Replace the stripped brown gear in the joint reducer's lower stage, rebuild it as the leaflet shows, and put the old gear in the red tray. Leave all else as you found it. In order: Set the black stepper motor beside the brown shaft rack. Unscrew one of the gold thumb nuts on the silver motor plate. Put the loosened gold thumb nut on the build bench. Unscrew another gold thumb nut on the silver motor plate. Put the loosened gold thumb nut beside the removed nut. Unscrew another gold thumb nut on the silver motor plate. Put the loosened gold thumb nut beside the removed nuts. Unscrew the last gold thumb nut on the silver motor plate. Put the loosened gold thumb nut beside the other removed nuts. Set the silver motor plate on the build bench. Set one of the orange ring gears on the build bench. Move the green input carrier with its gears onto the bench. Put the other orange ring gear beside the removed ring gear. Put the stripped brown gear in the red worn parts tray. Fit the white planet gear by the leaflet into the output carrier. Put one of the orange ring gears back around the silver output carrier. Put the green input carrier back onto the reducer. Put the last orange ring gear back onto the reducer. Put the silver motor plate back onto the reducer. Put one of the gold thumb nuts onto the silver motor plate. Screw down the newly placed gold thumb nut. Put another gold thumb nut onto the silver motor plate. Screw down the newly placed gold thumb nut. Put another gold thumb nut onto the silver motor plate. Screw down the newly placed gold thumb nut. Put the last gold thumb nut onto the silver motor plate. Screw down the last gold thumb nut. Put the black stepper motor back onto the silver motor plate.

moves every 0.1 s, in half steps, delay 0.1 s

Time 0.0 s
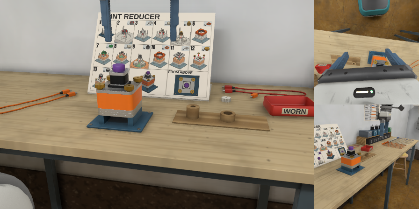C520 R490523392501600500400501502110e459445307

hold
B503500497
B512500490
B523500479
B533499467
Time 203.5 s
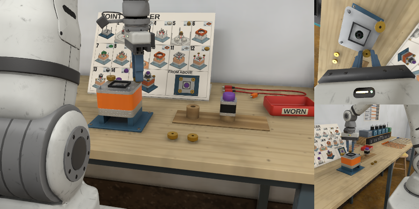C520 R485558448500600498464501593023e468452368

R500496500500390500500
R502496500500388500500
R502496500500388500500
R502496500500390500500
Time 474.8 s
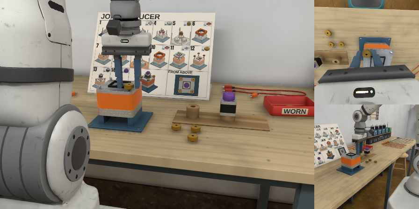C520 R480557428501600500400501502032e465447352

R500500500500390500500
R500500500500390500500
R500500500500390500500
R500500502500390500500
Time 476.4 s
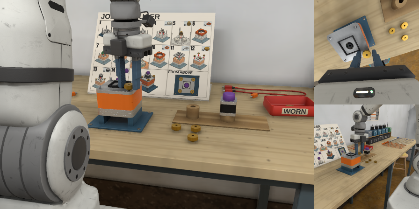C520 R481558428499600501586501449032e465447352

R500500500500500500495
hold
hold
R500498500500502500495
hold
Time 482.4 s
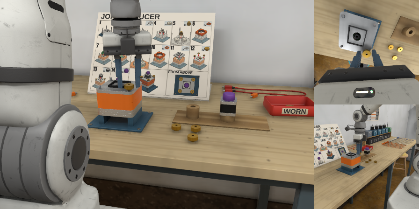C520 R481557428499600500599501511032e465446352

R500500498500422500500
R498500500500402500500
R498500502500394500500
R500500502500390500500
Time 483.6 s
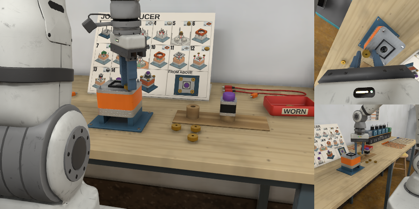C520 R480557429500600499446501584032e465447352

R500500500500390500500
R498500500500390500500
R498500500500390500500
R500498500500390500500
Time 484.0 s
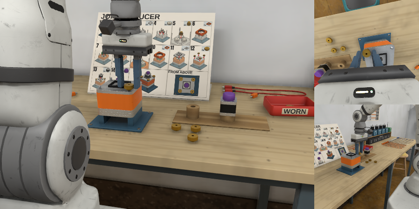C520 R480557429501600499402501522032e465447352

R500498500500390500500
R500498500500390500500
R500500498500390500500
R500500498500390500500
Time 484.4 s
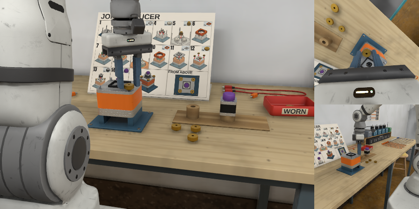C520 R480557429501600500415501447032e465447352

R500500498500390500500
R500500500500390500500
R500498500500390500500
R500498500502390500500
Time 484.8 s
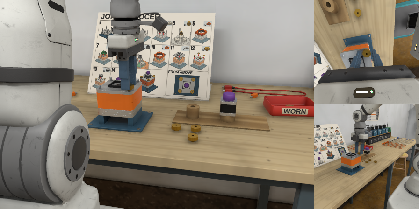C520 R480557428500600501477501403032e465447352

R500500500502390500500
R502500500500390500500
R502500500500396500500
R500500500500406500500
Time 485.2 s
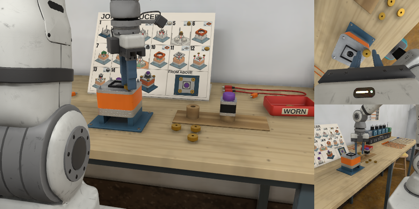C520 R481557428500600501552501414032e465447352

R500500500500432500500
R500498500500466500500
hold
hold
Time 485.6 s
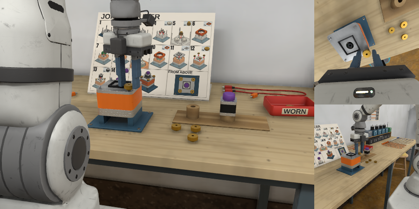C520 R481557428499600501586501449032e465447352

R500500500
hold
hold
R500504500
hold
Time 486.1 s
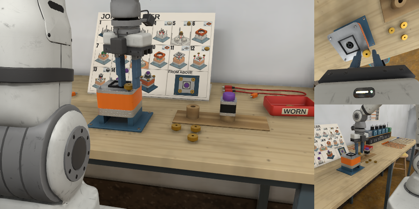C520 R481557428499600501586501449032e465447352

hold
hold
R500500500500500500495
hold
hold
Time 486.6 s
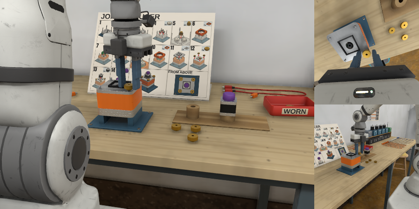C520 R481557428499600501586501449030e465447352

R500498500500500500495
hold
R500498500500500500495
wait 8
R500496500500532500500
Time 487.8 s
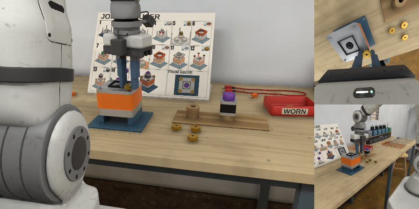C520 R481557428499600500586501449024e465447352

R500496498500566500500
R500496498500592500500
R500496500500602500500
R500498500500608498500
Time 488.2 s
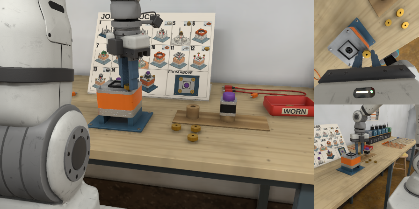C520 R481558428499600501560501420024e465447352

R500498500500610498500
R500498500500610500500
R500498500500610500500
R500498500500610500500
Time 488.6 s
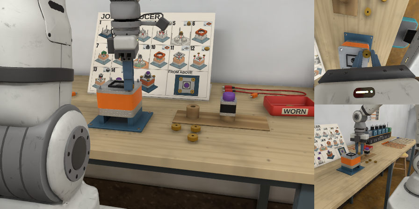C520 R481558428501600501488501401024e465447352

R500498500500610500500
R500498500500610500500
R500498502500610500500
R500498502500610500500
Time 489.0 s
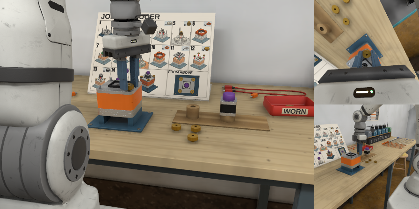C520 R480558428501600500422501438024e465447352

R500498502500610500500
R500498502500610500500
R500498502502612500500
R500498502502612500500
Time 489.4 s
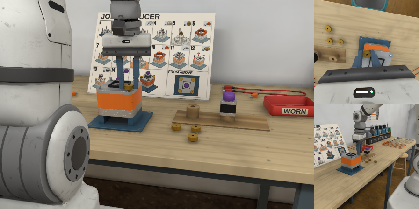C520 R480558428501600499401501510024e465447352

R500498502500610500500
R500498502500610500500
R500498502500610500500
R502498502500610498500
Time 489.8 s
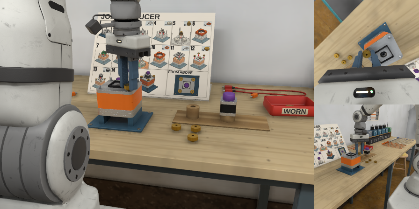C520 R480558428500600498437501578024e465447352

R502498502500610498500
R502498502500610500500
R502498500500610500500
R502498500500610500500
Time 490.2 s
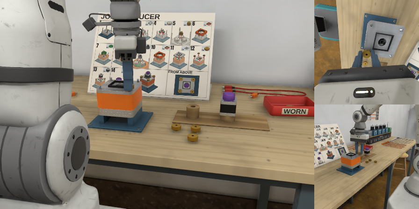C520 R481558429499600498509502600024e465447352

R502498500500610498500
R502498500500610498500
R502498500500608498500
R500498500500600500500
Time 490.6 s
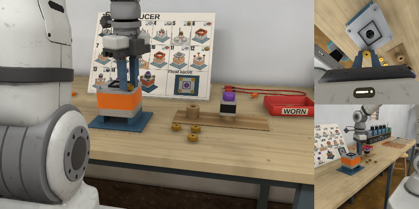C520 R481558428499600499576502564024e465447352

R500498500500584500500
R500498500500552500500
hold
hold
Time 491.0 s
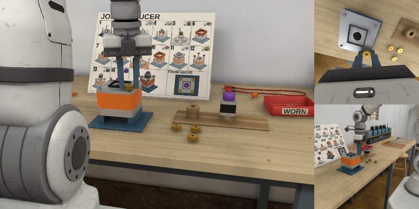C520 R481558428499600500599501512024e465447352

hold
R500498500500500500515
R500498500500500500508
hold
hold
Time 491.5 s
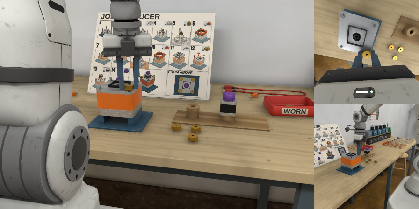C520 R481558428499600500599501511028e465447352

R500500500500482500500
R500500498500452500500
R500500498500422500500
R500500500500402500500
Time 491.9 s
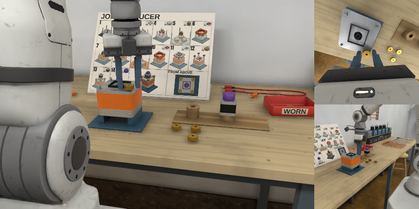C520 R481557428499600500597501525032e465447352

R500500500500394500500
R500500500500390500500
R500498500500390500500
R500498502500390500500
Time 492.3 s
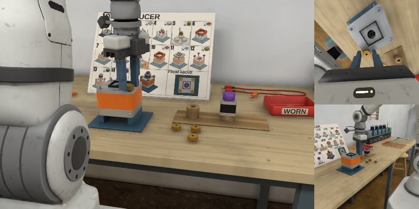C520 R481558428499600499556501583032e465447352

R500500500500390500500
R500500500500390500500
R500498500500390500500
R500498500500390500500
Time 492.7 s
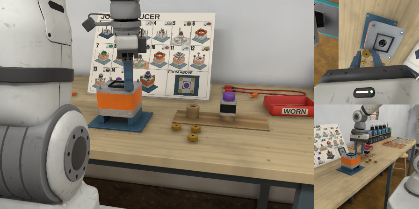C520 R481558429500600499482501598032e465447352

R500500498500390500500
R500500498500390500500
R500500500500390500500
R500500500500390500500
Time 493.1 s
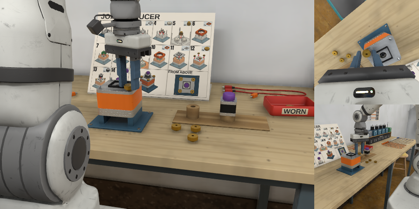C520 R480557429501600499418501557032e465447352

R502500500500390500500
R502498500500390500500
R500498500500390500500
R500500500500390500500
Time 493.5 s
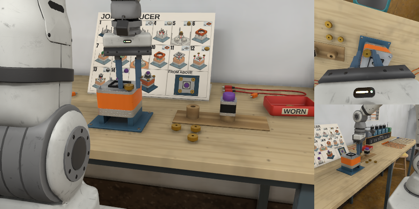C520 R480557428501600500401501483032e465447352

R500500500500390500500
R500500500500390498500
R498500500500390498500
R498500500500390500500
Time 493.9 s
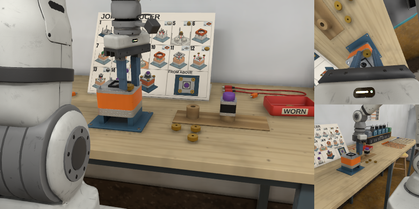C520 R480557428501600501442501419032e465447352

R500500500500390500500
R502498500500390500500
R500498498500390500500
R500500500500390500500
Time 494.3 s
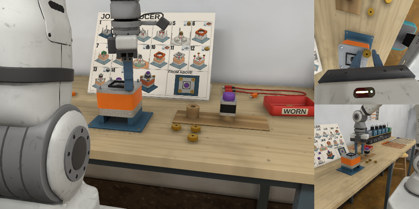C520 R481557428500600501516501401032e465447352

R500500500500396500500
R500500500500406500500
R500498500500432500500
R500500500500466500500
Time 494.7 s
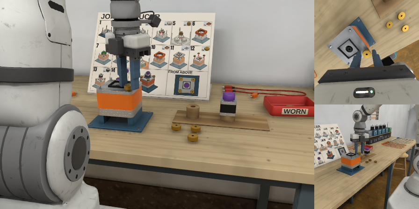C520 R481557428499600501577501437032e465447352

hold
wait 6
R500500500500500500495
hold
hold
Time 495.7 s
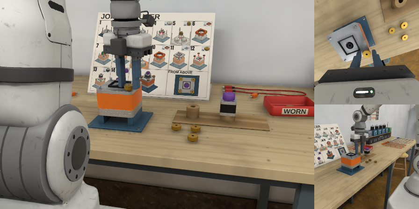C520 R481557428499600501586501449032e465447352

hold
R500500500500500500495
hold
R500500500500500500495
